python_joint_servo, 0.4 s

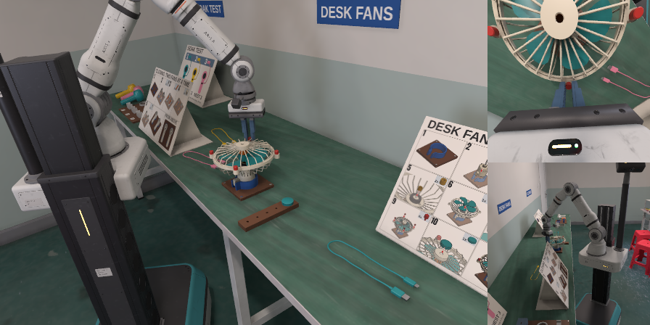R joints 91 30 112 0 38 -75, 55 -490 128, 0 0 -100, 26 97 0, 11. Torso joints 523. Base. Camera -1034 -479 603, 89 2 -46, -4 -99 -11
arm.servo_j([1.580, 0.524, 1.957, -0.006, 0.660, -1.313])
arm.gripper.move(0.011)
torso.move(0.523)
base.move(0.000, 0.000, 0.000)

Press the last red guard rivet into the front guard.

arm.servo_j([1.575, 0.547, 1.956, -0.006, 0.640, -1.309])
arm.gripper.move(0.000)
